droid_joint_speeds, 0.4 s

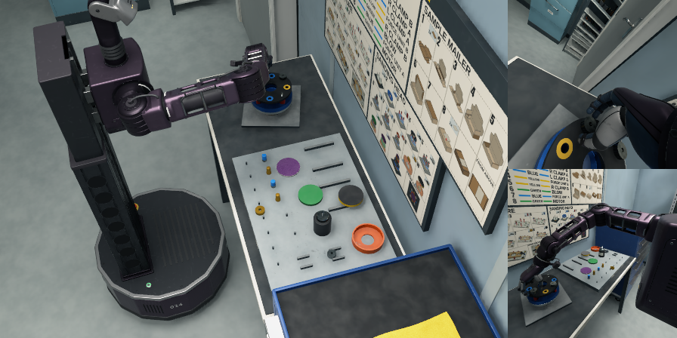R joints 99 9 -116 89 -91 29 -164, 491 134 119, 0 0 -100, 38 92 0, 35, tips 12 16 105, 20 63 106, 6 63 105, -8 34 55, -18 33 50. Torso joints 593. Base. Camera 129 -1400 1577, 12 61 -78, 96 -28 -7

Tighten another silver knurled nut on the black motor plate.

[0.00, 0.00, 0.00, 0.00, 0.01, 0.00, 0.00, 0.70, 0.000, 0.016, 0.000, 0.000, -0.015, 0.000, 0.000, -0.013, 0.000, 0.000, 0.000, 0.000, 0.000, 0.000, 0.000, 0.000, 0.000, 0.000, 0.000]
